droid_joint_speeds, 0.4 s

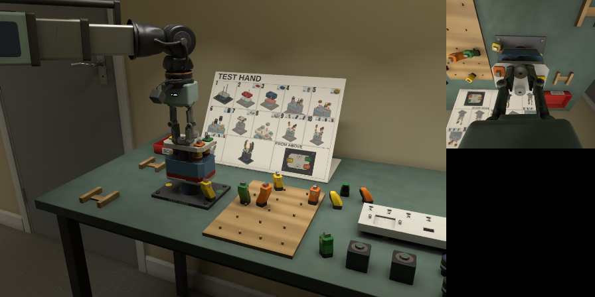R joints 35 86 71 71 0 -86 140, 545 -341 167, 0 0 -100, -9 100 0, 25. Torso joints 706. Base. Camera -176 -850 456, 82 45 -35, 47 -88 -2

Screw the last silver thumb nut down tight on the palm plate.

[0.00, 0.00, 0.003, 0.004, 0.00, -0.02, 0.70, 0.63, 0.000, 0.000, 0.000, 0.000]
